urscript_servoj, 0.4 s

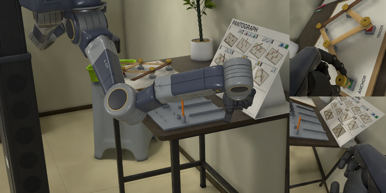R joints 87 59 -44 58 93 -109 -73, 359 -522 134, 6 30 -95, 70 67 26, 16, tips 18 25 107, 17 68 108, 6 43 74, -10 40 66, -22 39 60. L joints 80 62 -60 57 88 -89 -78, 438 522 68, 2 -1 -100, -68 73 -3, 2, tips 1 -36 124, 28 -60 125, 6 -45 69, -10 -42 62, -21 -41 56. Torso joints 503. Base. Camera -366 -1539 629, 40 86 -33, 90 -44 -6
servoj([1.5124, 1.0355, -0.7635, 1.0125, 1.6261, -1.9064, -1.2805]) # right
rq_move(213) # right
set_thumb([0.018, 0.025, 0.107]) # right
set_index([0.017, 0.068, 0.108]) # right
set_middle([0.006, 0.043, 0.074]) # right
set_ring([-0.010, 0.040, 0.066]) # right
set_little([-0.022, 0.039, 0.060]) # right
servoj([1.3967, 1.0857, -1.0451, 0.9975, 1.5398, -1.5502, -1.3676]) # left
rq_move(251) # left
set_thumb([0.001, -0.036, 0.124]) # left
set_index([0.028, -0.060, 0.125]) # left
set_middle([0.006, -0.045, 0.069]) # left
set_ring([-0.010, -0.042, 0.062]) # left
set_little([-0.021, -0.041, 0.056]) # left
set_torso([0.503])
set_base([0.000, 0.000, 0.0000])

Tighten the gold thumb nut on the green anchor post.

rq_move(212) # right
set_ring([-0.010, 0.040, 0.065]) # right
set_little([-0.021, 0.039, 0.060]) # right
servoj([1.3958, 1.0852, -1.0453, 0.9945, 1.5394, -1.5496, -1.3709]) # left
rq_move(216) # left
set_thumb([0.010, -0.026, 0.124]) # left
set_index([0.019, -0.069, 0.125]) # left
set_base([0.000, 0.000, 0.0001])
